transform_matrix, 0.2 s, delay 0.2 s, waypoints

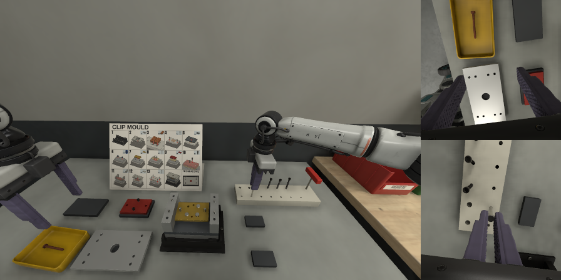R 532 -173 101, 0 0 -100, -100 4 0, 10. L 395 398 181, 0 0 -100, 100 -4 0, 84. Base. Camera 160 -1 526, 86 -1 -51, -1 -100 0
right matrix: -0.037 -0.999 0.002 0.532 -0.999 0.037 0.004 -0.173 -0.004 -0.002 -1.000 0.101; gripper: 0.010
left matrix: 0.041 0.999 0.000 0.395 0.999 -0.041 0.000 0.398 0.000 0.000 -1.000 0.181; gripper: 0.084
base: 0.000 0.000 0.000

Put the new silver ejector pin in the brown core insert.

right matrix: -0.037 -0.999 0.002 0.532 -0.999 0.037 0.004 -0.172 -0.004 -0.002 -1.000 0.119; gripper: 0.000
left matrix: 0.043 0.999 -0.001 0.395 0.999 -0.043 -0.005 0.398 -0.005 0.000 -1.000 0.180
